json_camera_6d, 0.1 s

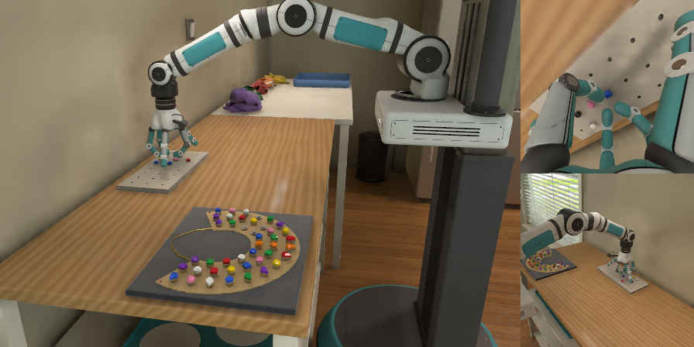R -276 -53 1324, 1 94 34, -97 -8 24, 22, tips 0 -19 133, 113 -37 129, 11 15 133, -11 15 133, -112 -36 129. Base. Camera 444, -1 -94 -34
{"arm": {"position": [-0.276, -0.053, 1.324], "rotation": [-0.255, 0.329, -0.909, -0.967, -0.077, 0.244], "gripper": 0.022, "thumb": [0.000, -0.019, 0.133], "index": [0.113, -0.037, 0.129], "middle": [0.011, 0.015, 0.133], "ring": [-0.011, 0.015, 0.133], "little": [-0.112, -0.036, 0.129]}, "base": [0.000, 0.000, 0.000]}

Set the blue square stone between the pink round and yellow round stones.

{"arm": {"position": [-0.278, -0.052, 1.325], "rotation": [-0.256, 0.330, -0.909, -0.967, -0.081, 0.243], "gripper": 0.022, "thumb": [0.000, -0.019, 0.133], "index": [0.113, -0.037, 0.129], "middle": [0.011, 0.016, 0.133], "ring": [-0.011, 0.016, 0.133], "little": [-0.112, -0.037, 0.129]}, "base": [0.000, 0.000, 0.000]}
